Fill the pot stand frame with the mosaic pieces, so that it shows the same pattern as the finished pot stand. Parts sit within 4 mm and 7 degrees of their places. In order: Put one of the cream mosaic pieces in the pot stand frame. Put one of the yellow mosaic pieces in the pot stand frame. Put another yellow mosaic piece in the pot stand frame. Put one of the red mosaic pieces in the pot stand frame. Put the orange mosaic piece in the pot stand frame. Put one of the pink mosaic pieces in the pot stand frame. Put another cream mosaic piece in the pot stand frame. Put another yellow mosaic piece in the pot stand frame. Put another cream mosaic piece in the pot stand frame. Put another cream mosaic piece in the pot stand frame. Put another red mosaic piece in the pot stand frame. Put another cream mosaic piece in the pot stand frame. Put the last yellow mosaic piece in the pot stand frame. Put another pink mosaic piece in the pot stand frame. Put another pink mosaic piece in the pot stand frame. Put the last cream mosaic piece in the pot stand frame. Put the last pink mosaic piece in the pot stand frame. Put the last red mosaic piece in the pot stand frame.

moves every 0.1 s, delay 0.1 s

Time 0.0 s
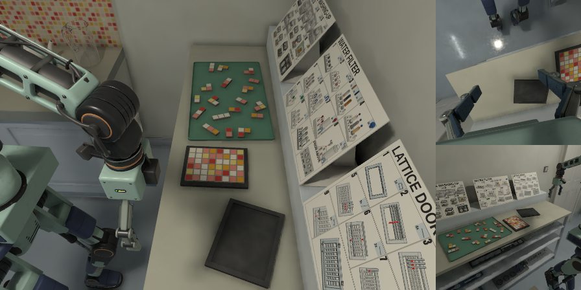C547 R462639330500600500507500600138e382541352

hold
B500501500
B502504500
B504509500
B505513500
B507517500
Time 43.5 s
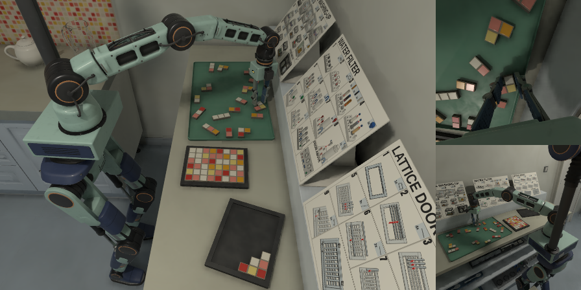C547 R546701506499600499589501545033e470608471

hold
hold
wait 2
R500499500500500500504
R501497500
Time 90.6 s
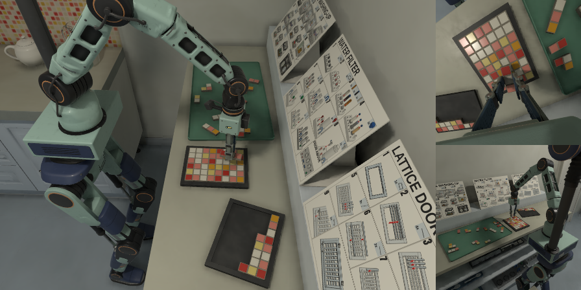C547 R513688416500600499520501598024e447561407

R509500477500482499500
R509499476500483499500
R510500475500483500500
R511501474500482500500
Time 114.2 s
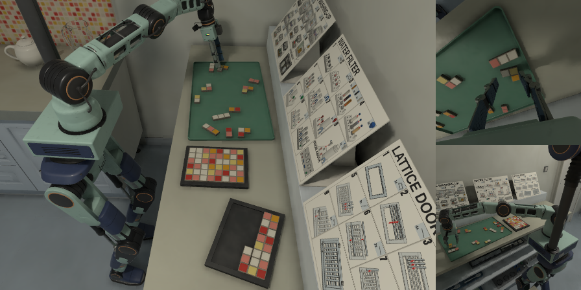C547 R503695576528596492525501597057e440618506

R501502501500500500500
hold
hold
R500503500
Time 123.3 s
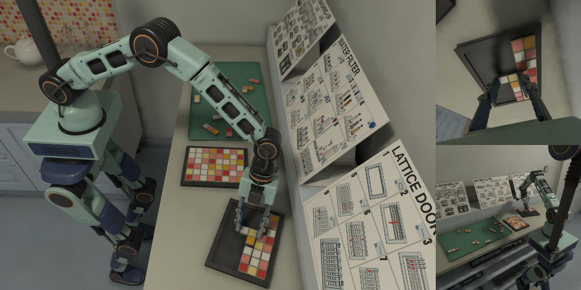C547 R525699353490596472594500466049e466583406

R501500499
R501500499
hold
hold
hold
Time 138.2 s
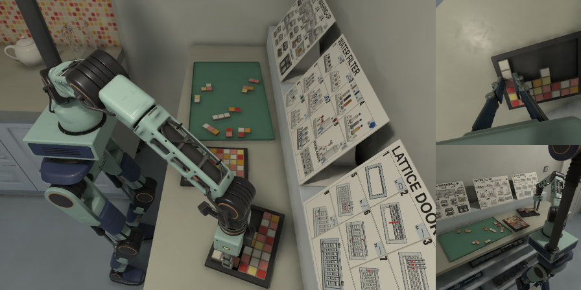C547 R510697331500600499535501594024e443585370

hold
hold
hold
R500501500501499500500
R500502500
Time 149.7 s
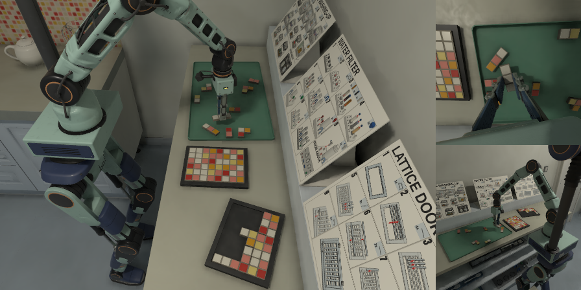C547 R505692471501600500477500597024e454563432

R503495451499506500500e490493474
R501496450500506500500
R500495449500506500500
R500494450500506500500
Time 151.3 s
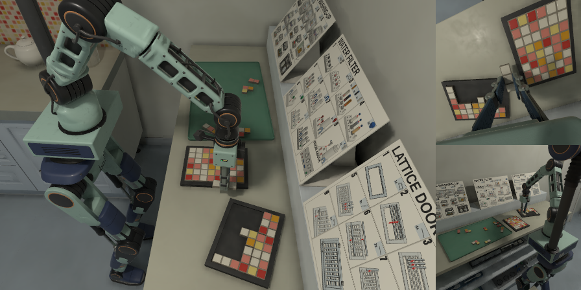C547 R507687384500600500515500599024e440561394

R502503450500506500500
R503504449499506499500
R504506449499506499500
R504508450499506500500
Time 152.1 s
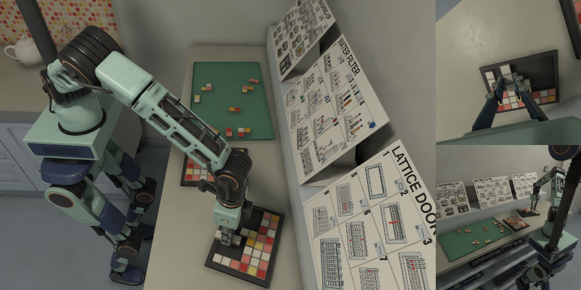C547 R509693342500600499532501595024e441578374

R501510485
R500509492499501500500
R500505498
hold
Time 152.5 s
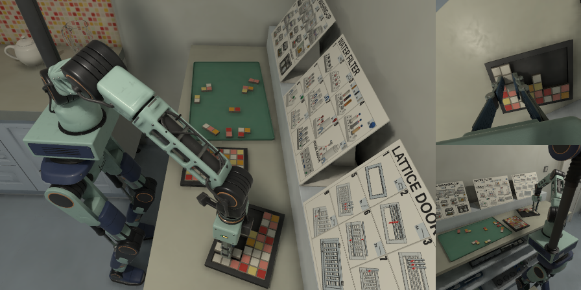C547 R509697337500600499534501594024e442581372

hold
hold
R500501500
R499502499
R499502499
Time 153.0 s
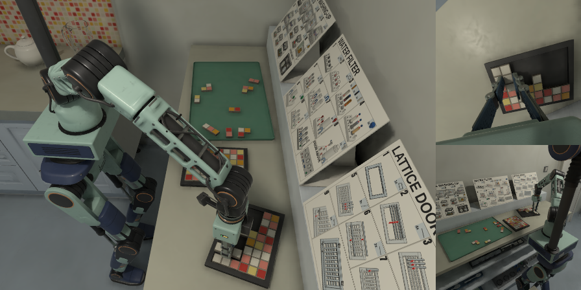C547 R509697338500600499534501594024e442581372

R500502500
R500502500
R500503500
R500503500501500500500
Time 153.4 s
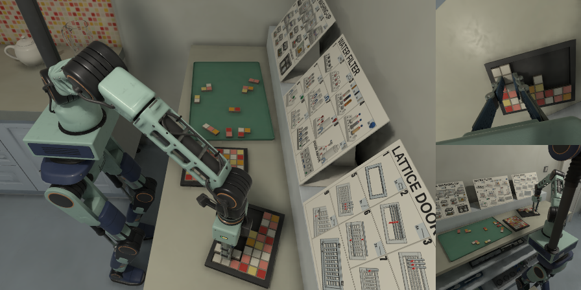C547 R509698337500600499534501594024e442582372

R500503500
hold
R501500500
R501500499
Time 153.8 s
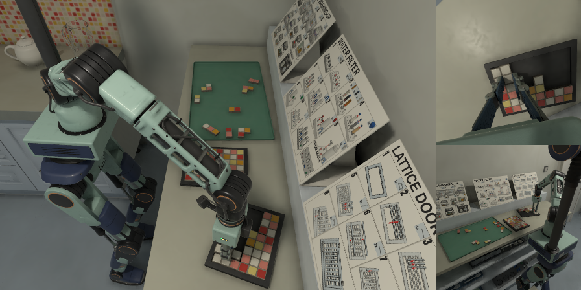C547 R509699337500600500534500594024e443582372

hold
hold
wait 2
R500500499500500500515
R500500500500500500506
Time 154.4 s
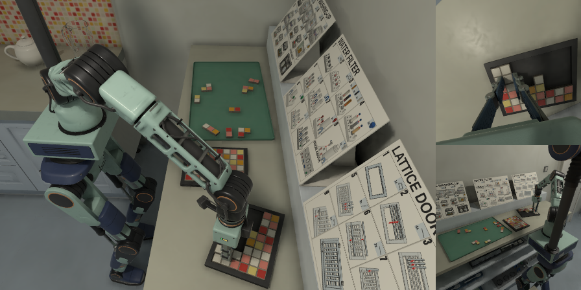C547 R509699337500600500534500594024e443583371

R500500500
hold
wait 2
R500499500
R500497500
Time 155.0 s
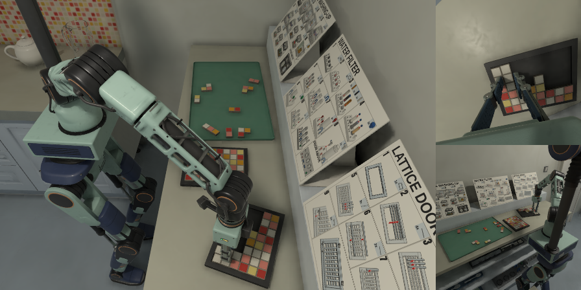C547 R509699337500600500534500594030e443583371

R500495500
R500495500
R500494500
R500492501
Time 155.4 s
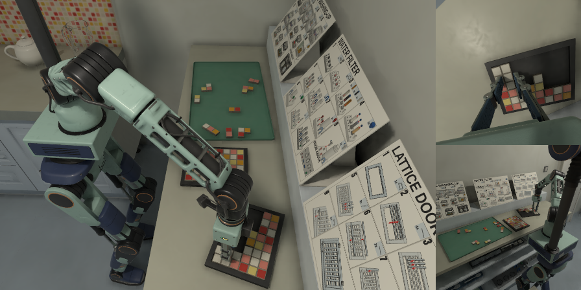C547 R509697337500600500534500594030e442582372

R500487508500502500500
R500484517500505500500
R502484528500507500500
R503486537500510500500
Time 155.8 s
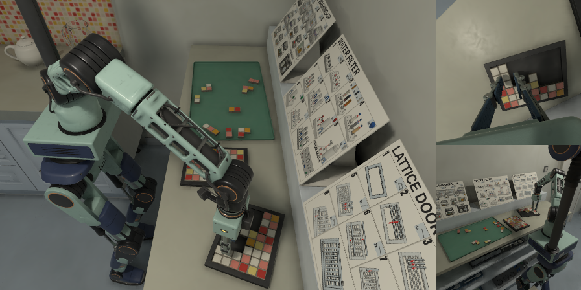C547 R509691342500600500538500592030e441575377

R502489545500512500500
R501491548500513500500
R501494548500514501500
R501497547500514501504
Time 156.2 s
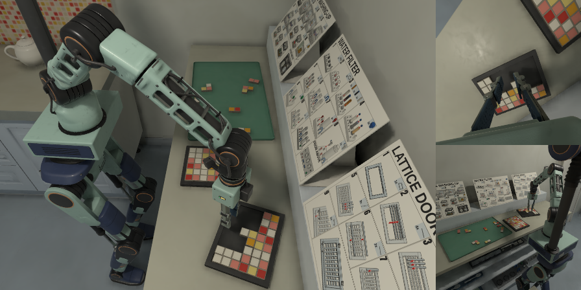C547 R510687362501600499555501584030e442566388

R501499548501513500500e503488521
R500500549501513500497
R500500548500513500500
R500500548500514500500
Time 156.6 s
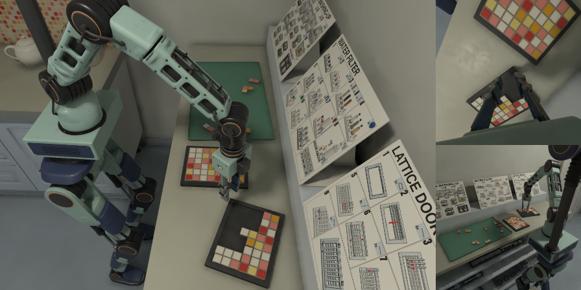C547 R511686380500600499569500572031e443562396

R501500548501514500500
R500501548501513501500
R500500549501513500500
R499499548500514500500
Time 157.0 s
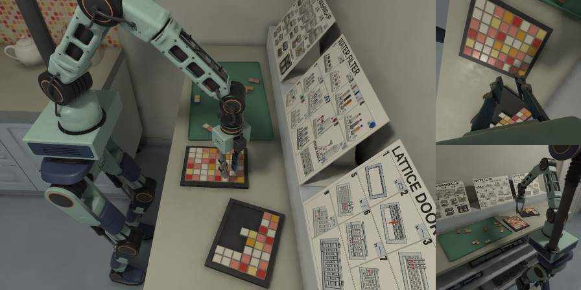C547 R511687401500600499582500557032e445558408

R500499548500514500500e502497523
R501501549500513500500
R502502550501513500500
R503503550501514500500
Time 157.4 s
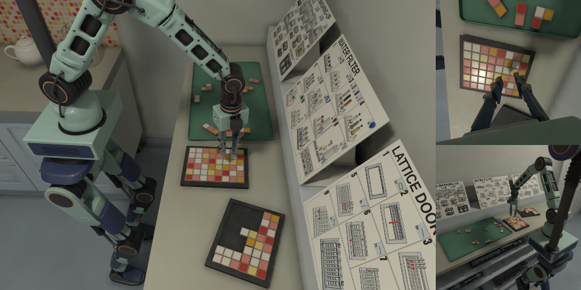C547 R511687425500600499593500536032e447557422

R503505550500514500500
R503507550500513500500
R501507545500512500500
R498507538500511500500
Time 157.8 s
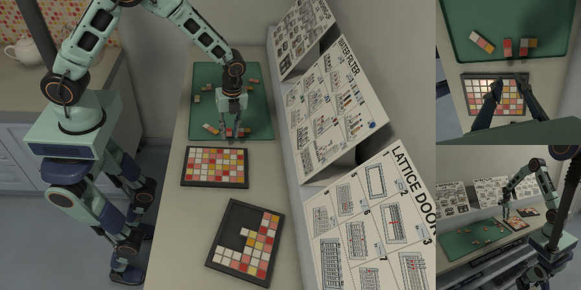C547 R512689447500600499599501516032e450559434

R498508529501509500500
R498509523501507500500
R500509515
R501507508500501499500
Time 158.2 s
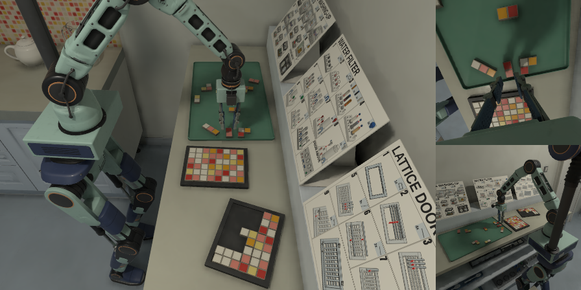C547 R512692458499600500600501504032e452561440

R501504503
hold
hold
R500504500
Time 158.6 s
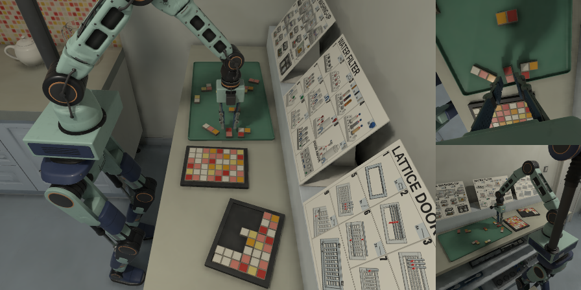C547 R512694460500600499600500503032e452562441

R500507500
R501510500500501501500
R502511500
R502511500e507506498
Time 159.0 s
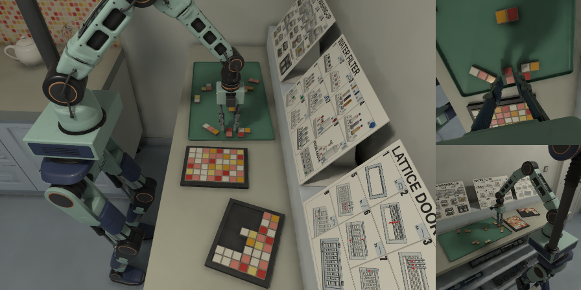C547 R512697460499600500600501503032e454564442

R501509501
R500507501
R500505501
hold
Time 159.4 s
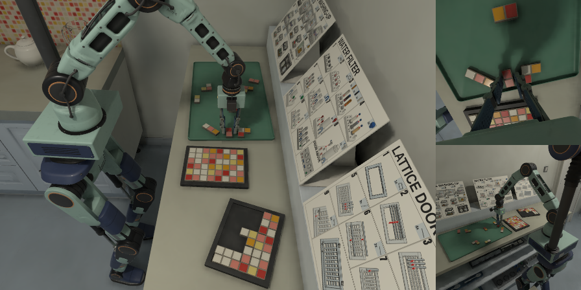C547 R513701460499600500600501502032e457566441

hold
hold
R500500500500500499486
hold
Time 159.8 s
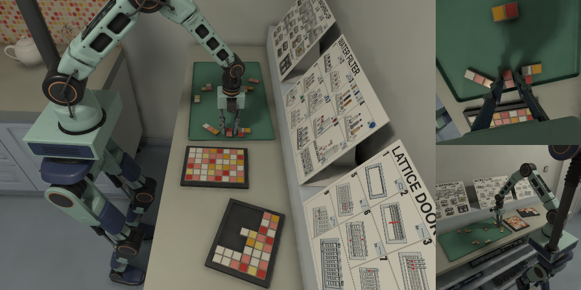C547 R513702460500600500600500502028e457566442

R500500500500500500500
R500500500
hold
R500500500500500500493
R500500500500500500504
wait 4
R500499500
R501497500
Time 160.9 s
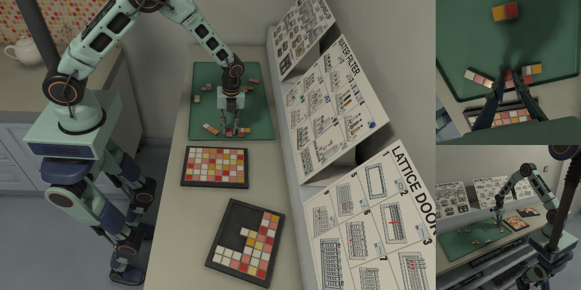C547 R513702460500600500600500502024e457566442

R500495499
R500494499
R500494500
R501492499
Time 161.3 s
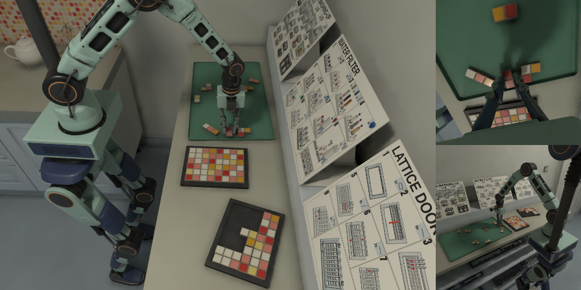C547 R513700460500600500600500502024e456565441

R501488493
R500485485500501500500
R500485474500503500500
R500486465500504500500
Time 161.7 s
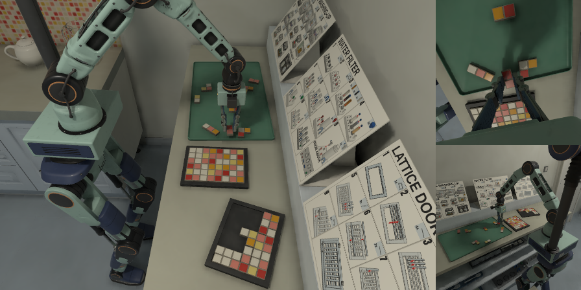C547 R513694456500600500600500501024e452561438

R500489459500504501500
R501491456500504501500
R503494455500504500500
R504496452500504500500e498499476
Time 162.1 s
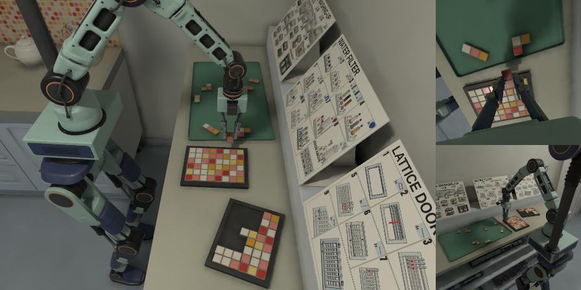C547 R513690437499600500600501495024e450559429

R503497453499504500500
R503496453499504500500
R503496455500504500500
R502497454500505500500
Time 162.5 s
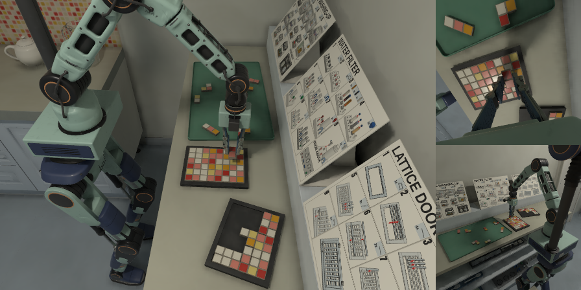C547 R514688419499600500599500490024e449559422

R502498454499505500500
R502499455499504500500
R502501455500504500500
R501503454500504500500e501509476
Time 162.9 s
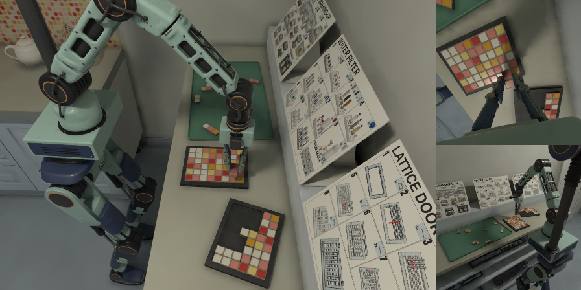C547 R515687397499600500598501482024e450561411

R501503455499504499500
R502503454499505499500
R503504454500505500500
R503505455500504500500
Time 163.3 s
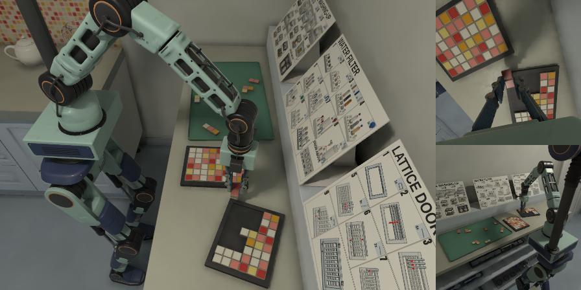C547 R516688379500600499597500477024e450565404

R503505456499504499500
R502505456499504499500
R502507458500504500500
R501509463500504500500
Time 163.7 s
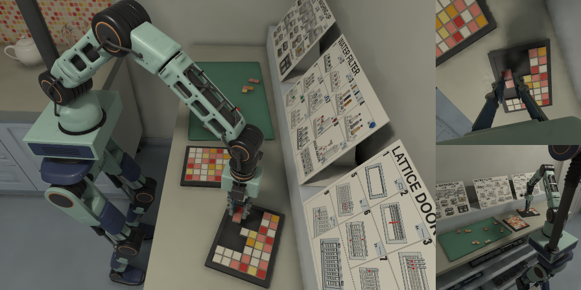C547 R517691358500600500595500470024e453574392

R502511470
R503511478499502499500
R503510487
R502508493
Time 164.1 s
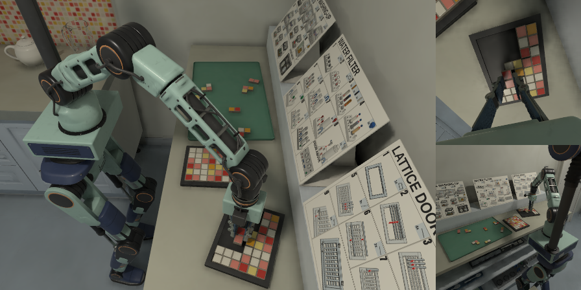C547 R517695346499600500594500466024e454579388

R501505497
R500502499500500500500
R500500500
hold
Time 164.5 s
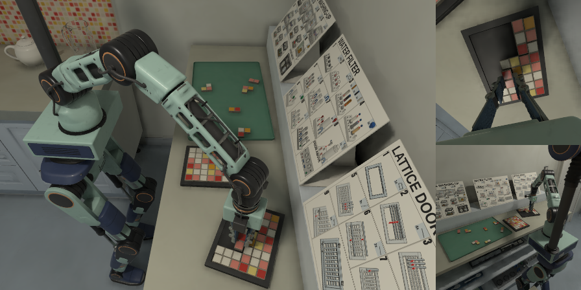C547 R518698344500600500594500466024e455582387

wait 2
R500500499
hold
R500501499
R499502499
R499503499
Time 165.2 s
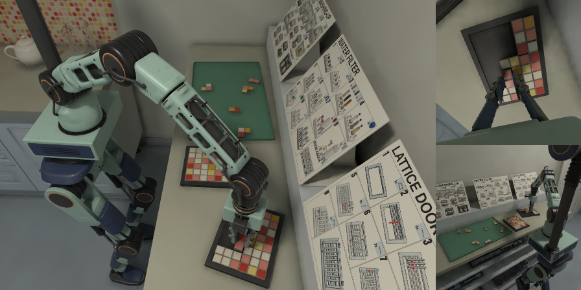C547 R518698344500600500594500466024e455582386

R500503500
R501502501
hold
R501500500
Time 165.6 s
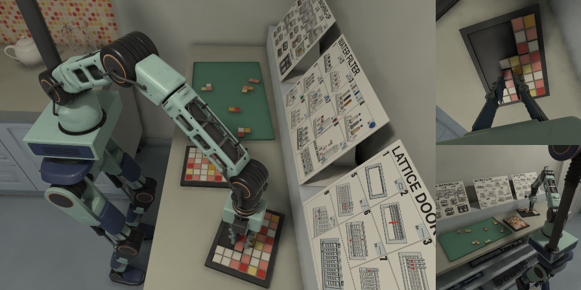C547 R518699344500600500594500466024e456583386

hold
R500501499
hold
R500500499
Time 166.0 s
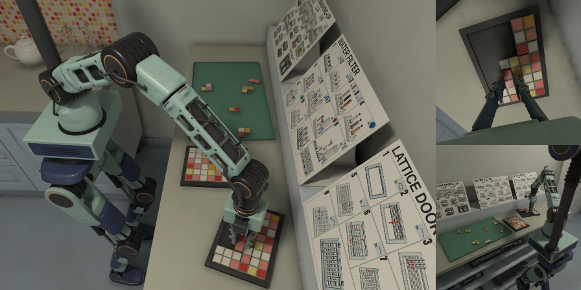C547 R518699344500600500594500466024e456583386

hold
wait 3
R501501501
hold
hold
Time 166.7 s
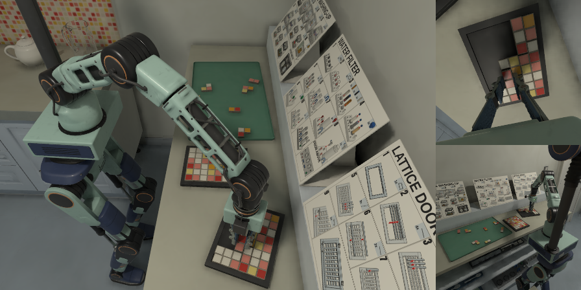C547 R518699344500600500594500466024e456583386

hold
R500500500500500500514
R500500500500500500506
hold
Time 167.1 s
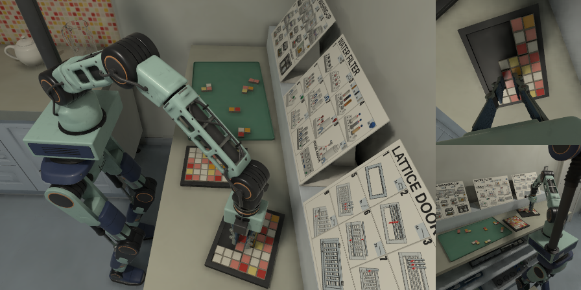C547 R518699344500600500594500466027e456583386

hold
hold
hold
R500499500
R500497500
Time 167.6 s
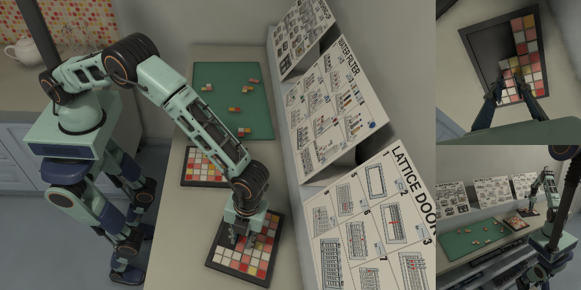C547 R518699344500600500594500466030e456583386

R500495500
R500494500
R500494500
R500493501
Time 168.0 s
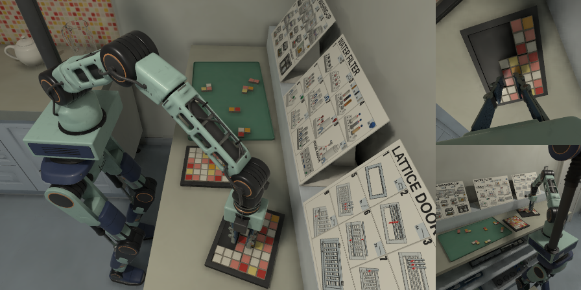C547 R518697344500600500594500466030e455582386

R499489507500498500500
R498484516500495500500
R496485529500492500500e491479511
R493488539500490501504
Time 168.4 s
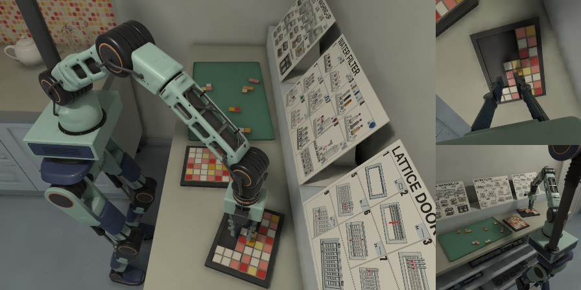C547 R518692349500600499596500471030e454578389

R491491544500488501500
R490491548500487500500
R490493547501487500497
R491495547501486501500
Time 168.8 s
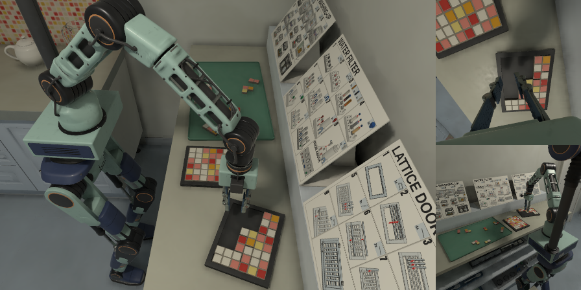C547 R514688368500600499599500488034e449567397

R491496546500486501500
R490496546500487501500
R490497547501487500500
R490498548501486500500
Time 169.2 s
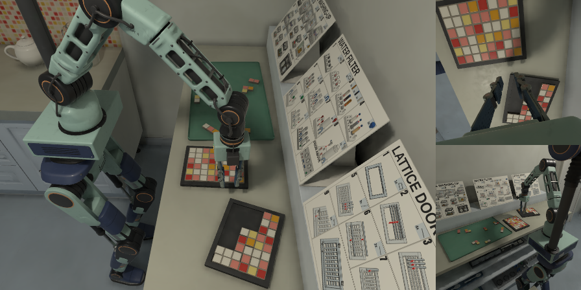C547 R510686389500600499600500509031e445560406

R490499548500486501500
R490499549500486501505e494492514
R490500547501487501500
R489500548501487500500
